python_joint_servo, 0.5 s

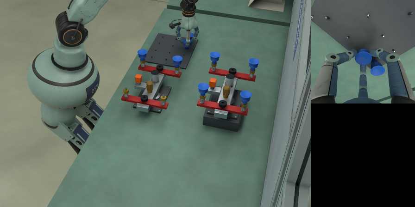R joints -34 28 95 -7 50 -69, 419 287 49, 0 0 -100, -29 96 0, 37, tips 0 -26 147, 23 14 147, -23 13 147. Torso joints 230. Base. Camera 808 -1449 1230, -23 71 -66, 96 30 -1
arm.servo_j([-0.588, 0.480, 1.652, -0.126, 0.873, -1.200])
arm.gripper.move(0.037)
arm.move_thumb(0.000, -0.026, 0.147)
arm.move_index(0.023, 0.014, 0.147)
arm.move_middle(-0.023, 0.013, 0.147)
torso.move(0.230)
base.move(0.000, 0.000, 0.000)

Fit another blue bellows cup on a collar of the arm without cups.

arm.servo_j([-0.588, 0.482, 1.652, -0.126, 0.871, -1.200])
arm.gripper.move(0.018)
arm.move_thumb(0.000, -0.004, 0.136)
arm.move_index(-0.005, -0.003, 0.131)
arm.move_middle(0.005, -0.003, 0.131)
